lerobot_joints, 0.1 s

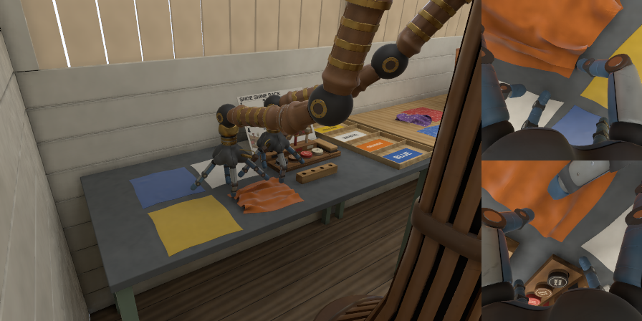R joints -32 28 -9 43 5 -71 46, 587 130 36, 0 0 -100, 99 -14 0, 124, tips 0 -76 179, 144 0 159, 0 68 179, -146 0 157. L joints 6 8 6 72 -1 -80 -30, 573 338 35, -1 0 -100, -95 31 1, 78, tips 0 50 179, 146 0 158, 0 -47 179, -143 0 160. Torso joints 693. Base. Camera -364 844 640, 78 -46 -42, -51 -86 -1
{"right_j1.pos": -31.9, "right_j2.pos": 28.4, "right_j3.pos": -9.3, "right_j4.pos": 42.6, "right_j5.pos": 4.8, "right_j6.pos": -70.6, "right_j7.pos": 46.4, "right_grip.pos": 64, "right_thumb_x.pos": 0.0, "right_thumb_y.pos": -75.8, "right_thumb_z.pos": 179.0, "right_index_x.pos": 144.3, "right_index_y.pos": -0.2, "right_index_z.pos": 159.2, "right_middle_x.pos": 0.2, "right_middle_y.pos": 68.1, "right_middle_z.pos": 178.8, "right_ring_x.pos": -146.2, "right_ring_y.pos": 0.4, "right_ring_z.pos": 157.2, "left_j1.pos": 6.4, "left_j2.pos": 7.8, "left_j3.pos": 5.6, "left_j4.pos": 72.2, "left_j5.pos": -0.8, "left_j6.pos": -80.3, "left_j7.pos": -29.9, "left_grip.pos": 40, "left_thumb_x.pos": 0.0, "left_thumb_y.pos": 50.5, "left_thumb_z.pos": 179.1, "left_index_x.pos": 145.5, "left_index_y.pos": 0.0, "left_index_z.pos": 158.0, "left_middle_x.pos": 0.2, "left_middle_y.pos": -47.3, "left_middle_z.pos": 179.2, "left_ring_x.pos": -143.1, "left_ring_y.pos": 0.0, "left_ring_z.pos": 160.2, "t1.pos": 692.9, "forward.pos": 0.0, "left.pos": 0.0, "turn_left.pos": 0.0}

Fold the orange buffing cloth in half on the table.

{"right_j1.pos": -32.1, "right_j2.pos": 29.3, "right_j3.pos": -9.2, "right_j4.pos": 39.8, "right_j5.pos": 4.9, "right_j6.pos": -68.6, "right_j7.pos": 46.3, "right_grip.pos": 59, "right_thumb_x.pos": 0.0, "right_thumb_y.pos": -70.6, "right_thumb_z.pos": 179.0, "right_index_x.pos": 145.7, "right_index_y.pos": -0.2, "right_index_z.pos": 158.3, "right_middle_x.pos": 0.2, "right_middle_y.pos": 63.1, "right_middle_z.pos": 178.8, "right_ring_x.pos": -146.3, "right_ring_y.pos": 0.4, "right_ring_z.pos": 157.1, "left_j1.pos": 6.4, "left_j2.pos": 8.3, "left_j3.pos": 5.6, "left_j4.pos": 70.6, "left_j5.pos": -0.9, "left_j6.pos": -79.0, "left_j7.pos": -29.9, "left_grip.pos": 35, "left_thumb_x.pos": 0.0, "left_thumb_y.pos": 44.4, "left_thumb_z.pos": 179.1, "left_index_x.pos": 145.9, "left_index_y.pos": 0.0, "left_index_z.pos": 158.2, "left_middle_x.pos": 0.2, "left_middle_y.pos": -41.3, "left_middle_z.pos": 179.2, "left_ring_x.pos": -146.3, "left_ring_y.pos": 0.0, "left_ring_z.pos": 157.5, "t1.pos": 693.0, "forward.pos": 0.1, "left.pos": 0.0, "turn_left.pos": 0.0}
